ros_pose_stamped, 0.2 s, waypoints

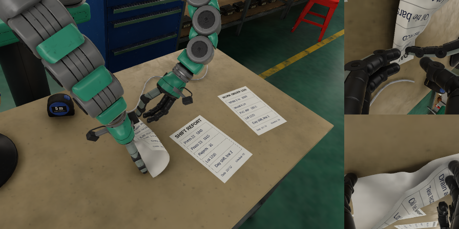R 786 -48 17, 14 35 -92, -90 43 3, 126, tips 0 -73 145, 12 72 147, -12 71 147. L 740 40 48, -15 -64 -75, -17 -73 66, 27, tips 0 34 146, 12 -9 146, -12 -9 146. Camera 1099 -372 602, -39 60 -70, 74 66 14
right_pose: {position: {x: 0.7859, y: -0.0482, z: 0.0170}, orientation: {x: -0.522, y: 0.831, z: 0.116, w: 0.156}}
right_gripper: {position: 0.1261}
right_thumb: {thumb_x: 0.0000, thumb_y: -0.0727, thumb_z: 0.1454}
right_index: {index_x: 0.0115, index_y: 0.0719, index_z: 0.1469}
right_middle: {middle_x: -0.0115, middle_y: 0.0714, middle_z: 0.1469}
left_pose: {position: {x: 0.7398, y: 0.0401, z: 0.0480}, orientation: {x: 0.930, y: -0.107, z: -0.042, w: 0.349}}
left_gripper: {position: 0.0266}
left_thumb: {thumb_x: 0.0000, thumb_y: 0.0343, thumb_z: 0.1456}
left_index: {index_x: 0.0115, index_y: -0.0094, index_z: 0.1462}
left_middle: {middle_x: -0.0115, middle_y: -0.0095, middle_z: 0.1465}

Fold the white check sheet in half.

right_pose: {position: {x: 0.7856, y: -0.0481, z: 0.0121}, orientation: {x: -0.521, y: 0.831, z: 0.121, w: 0.153}}
right_gripper: {position: 0.1123}
right_thumb: {thumb_x: 0.0000, thumb_y: -0.0689, thumb_z: 0.1464}
right_index: {index_x: 0.0115, index_y: 0.0688, index_z: 0.1484}
right_middle: {middle_x: -0.0115, middle_y: 0.0717, middle_z: 0.1461}
left_pose: {position: {x: 0.7302, y: 0.0379, z: 0.0467}, orientation: {x: 0.939, y: -0.101, z: -0.034, w: 0.328}}
left_gripper: {position: 0.0223}
left_thumb: {thumb_x: 0.0000, thumb_y: 0.0293, thumb_z: 0.1456}
left_index: {index_x: 0.0115, index_y: -0.0097, index_z: 0.1463}
left_middle: {middle_x: -0.0115, middle_y: -0.0088, middle_z: 0.1469}
